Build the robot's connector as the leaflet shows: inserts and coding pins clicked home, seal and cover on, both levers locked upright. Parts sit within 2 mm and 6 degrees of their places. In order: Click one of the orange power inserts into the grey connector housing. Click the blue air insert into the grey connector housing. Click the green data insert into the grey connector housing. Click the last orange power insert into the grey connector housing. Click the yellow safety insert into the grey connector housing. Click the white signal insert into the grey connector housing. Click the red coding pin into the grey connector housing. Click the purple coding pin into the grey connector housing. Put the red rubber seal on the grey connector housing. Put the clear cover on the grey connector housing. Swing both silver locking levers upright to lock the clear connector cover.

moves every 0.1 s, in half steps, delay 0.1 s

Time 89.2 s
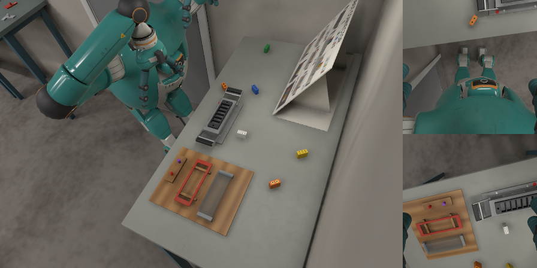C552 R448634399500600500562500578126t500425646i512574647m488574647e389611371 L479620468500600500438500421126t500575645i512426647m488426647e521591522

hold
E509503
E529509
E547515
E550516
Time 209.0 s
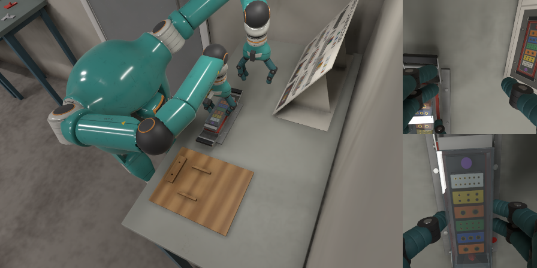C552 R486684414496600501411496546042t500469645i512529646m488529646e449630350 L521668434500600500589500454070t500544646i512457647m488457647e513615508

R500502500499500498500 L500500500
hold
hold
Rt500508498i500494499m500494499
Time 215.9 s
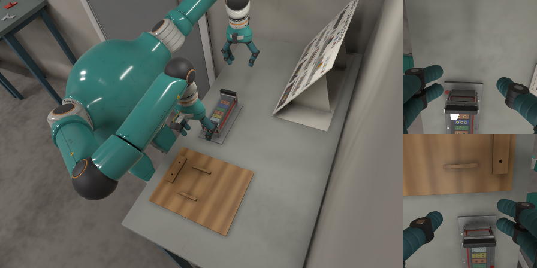C552 R470663375500600500411500546059t500461645i512538647m488538646e422622319 L509663452500600500588500453059t500539645i512463647m488462647e503618525

hold
hold
hold
hold
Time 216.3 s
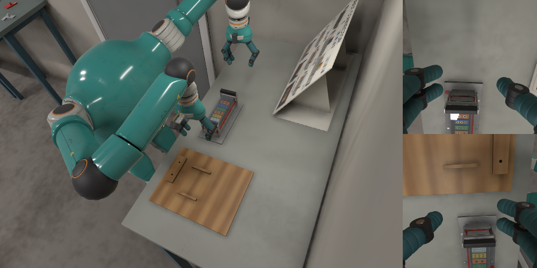C552 R470663375500600500411500546059t500461645i512538647m488538646e422622319 L509663452500600500588500453059t500539645i512462647m488462647e503618525

hold
hold
hold
hold
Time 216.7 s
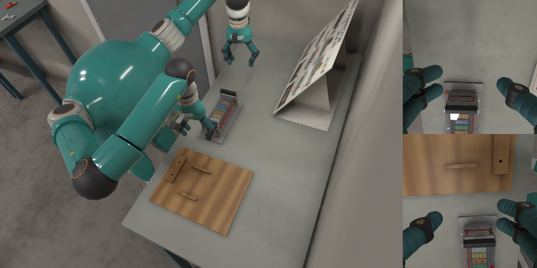C552 R470663375500600500411500546059t500461645i512538647m488538646e422622319 L509663452500600500588500453059t500539645i512462647m488462647e503618525

done
